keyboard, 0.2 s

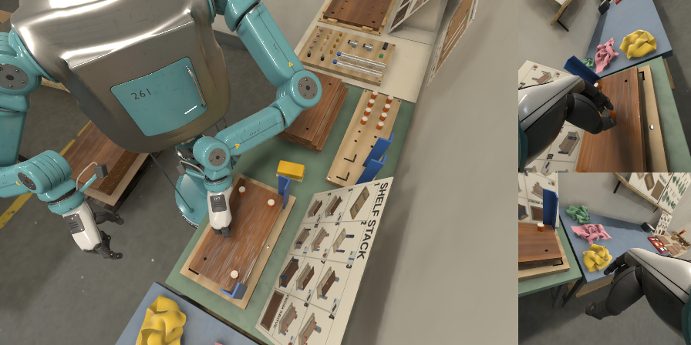R -387 628 146, 17 98 6, 18 3 -98, 47, tips 15 4 124, 15 89 126, 6 44 74. L -139 694 199, 0 100 1, -14 -1 99, 12, tips 15 -32 124, 24 -58 125, 6 -58 126. Base. Camera 808, -6 89 45, 100 6 0

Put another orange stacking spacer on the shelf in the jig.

R> x1 L> a22 f3 s35 e1 x12
